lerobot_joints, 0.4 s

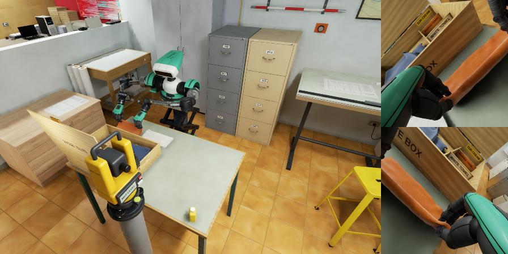R joints 78 76 -59 123 63 -64 37, 537 -253 864, 5 -1 -100, 98 20 5, 0, tips 16 39 123, 21 56 126, 4 53 125, -13 48 122, -28 50 109. L joints 112 22 -96 107 55 -75 79, 536 -58 863, 6 0 -100, -97 21 -6, 0, tips 16 -38 124, 21 -55 127, 3 -52 126, -13 -47 121, -28 -49 109. Torso joints 142. Base. Camera 1559 975 1862, -71 -38 -59, -47 88 -1
{"right_j1.pos": 77.7, "right_j2.pos": 75.8, "right_j3.pos": -59.1, "right_j4.pos": 123.1, "right_j5.pos": 62.7, "right_j6.pos": -64.5, "right_j7.pos": 37.4, "right_grip.pos": 0, "right_thumb_x.pos": 16.4, "right_thumb_y.pos": 39.3, "right_thumb_z.pos": 122.7, "right_index_x.pos": 20.5, "right_index_y.pos": 55.6, "right_index_z.pos": 125.6, "right_middle_x.pos": 3.6, "right_middle_y.pos": 52.6, "right_middle_z.pos": 125.0, "right_ring_x.pos": -12.8, "right_ring_y.pos": 48.0, "right_ring_z.pos": 122.0, "right_little_x.pos": -27.7, "right_little_y.pos": 50.1, "right_little_z.pos": 109.1, "left_j1.pos": 111.9, "left_j2.pos": 21.7, "left_j3.pos": -95.8, "left_j4.pos": 106.8, "left_j5.pos": 55.1, "left_j6.pos": -75.2, "left_j7.pos": 79.0, "left_grip.pos": 0, "left_thumb_x.pos": 16.5, "left_thumb_y.pos": -38.3, "left_thumb_z.pos": 124.2, "left_index_x.pos": 21.1, "left_index_y.pos": -54.9, "left_index_z.pos": 126.7, "left_middle_x.pos": 3.3, "left_middle_y.pos": -51.8, "left_middle_z.pos": 126.1, "left_ring_x.pos": -12.6, "left_ring_y.pos": -46.7, "left_ring_z.pos": 121.4, "left_little_x.pos": -28.0, "left_little_y.pos": -49.2, "left_little_z.pos": 109.4, "t1.pos": 142.1, "forward.pos": 0.0, "left.pos": 0.0, "turn_left.pos": 0.0}

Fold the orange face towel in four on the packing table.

{"right_j1.pos": 71.8, "right_j2.pos": 84.2, "right_j3.pos": -62.2, "right_j4.pos": 132.4, "right_j5.pos": 56.9, "right_j6.pos": -57.5, "right_j7.pos": 44.0, "right_grip.pos": 0, "right_thumb_x.pos": 17.5, "right_thumb_y.pos": 53.6, "right_thumb_z.pos": 117.1, "right_index_x.pos": 20.6, "right_index_y.pos": 44.3, "right_index_z.pos": 121.4, "right_middle_x.pos": 4.5, "right_middle_y.pos": 47.3, "right_middle_z.pos": 122.0, "right_ring_x.pos": -12.8, "right_ring_y.pos": 48.8, "right_ring_z.pos": 122.0, "right_little_x.pos": -27.6, "right_little_y.pos": 50.8, "right_little_z.pos": 109.1, "left_j1.pos": 109.2, "left_j2.pos": 22.3, "left_j3.pos": -99.3, "left_j4.pos": 114.9, "left_j5.pos": 49.4, "left_j6.pos": -77.6, "left_j7.pos": 87.4, "left_grip.pos": 0, "left_thumb_x.pos": 17.0, "left_thumb_y.pos": -57.6, "left_thumb_z.pos": 116.8, "left_index_x.pos": 19.4, "left_index_y.pos": -39.5, "left_index_z.pos": 120.5, "left_middle_x.pos": 4.4, "left_middle_y.pos": -43.9, "left_middle_z.pos": 122.0, "left_ring_x.pos": -12.6, "left_ring_y.pos": -47.1, "left_ring_z.pos": 121.1, "left_little_x.pos": -27.9, "left_little_y.pos": -49.1, "left_little_z.pos": 109.4, "t1.pos": 141.2, "forward.pos": 0.1, "left.pos": 0.0, "turn_left.pos": 0.0}
